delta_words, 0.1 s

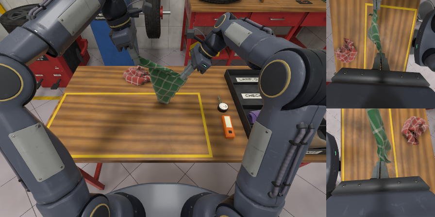R 85 412 493, -54 84 0, 0 0 100, 3. L -92 321 465, 24 97 0, 0 0 -100, 2. Base. Head 0 52. Camera 616, 0 79 61, 100 0 0

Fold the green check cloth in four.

R right 14 up 27 near 9 tipleft 1 open 1 L right 4 up 2 near 5 tipleft 3 close 2 B500500500
